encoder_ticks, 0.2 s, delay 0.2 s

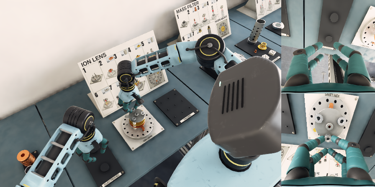R joints 106 4 -120 71 -64 69 141, 514 5 118, 0 0 -100, -13 99 0, 11, tips 18 -14 131, 19 14 131, -19 5 128, -19 -7 128. L joints 85 67 -81 125 -89 95 -19, 390 239 164, 0 0 -100, 22 -98 0, 25, tips 19 21 131, 19 -21 131, -19 -20 131, -19 20 131. Torso joints 730. Base. Camera 11 264 892, 54 -34 -77, -57 -82 -4
3259,2092,684,2860,1322,2839,3653,11,18,-14,131,19,14,131,-19,5,128,-19,-7,128,3012,2814,1127,3474,1030,3125,1826,25,19,21,131,19,-21,131,-19,-20,131,-19,20,131,730,0,0,2048

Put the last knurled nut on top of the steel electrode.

3258,2091,684,2858,1323,2840,3656,21,18,-20,131,19,20,131,-19,13,129,-19,-14,129,3012,2814,1127,3474,1031,3125,1826,25,19,21,131,19,-21,131,-19,-21,131,-19,20,131,730,0,0,2048
